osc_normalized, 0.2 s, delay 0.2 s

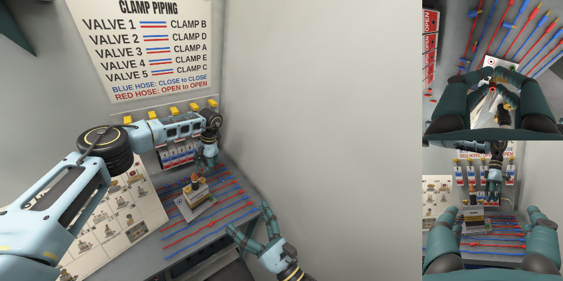R 357 -65 1011, 77 64 7, 64 -77 0, 112, tips 19 -66 131, 19 66 131, -19 66 131, -19 -66 131. L 551 105 994, -12 8 -99, -45 -89 -2, 1, tips 19 10 129, 19 -7 128, -19 -12 130, -19 13 130. Base. Camera 138 13 1474, 77 12 -62, 16 -99 0

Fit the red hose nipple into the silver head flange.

[0.000, 0.000, 0.000, 0.000, 0.000, 0.000, -1.00, 0.000, 0.000, 0.000, 0.000, 0.000, 0.000, 0.000, 0.000, 0.000, 0.000, 0.000, 0.000, -0.008, 0.021, -0.117, 0.000, 0.000, 0.000, 1.00, 0.000, 0.000, 0.000, 0.000, 0.000, 0.000, 0.000, 0.000, 0.000, 0.000, 0.000, 0.000, 0.000, 0.000, 0.000]
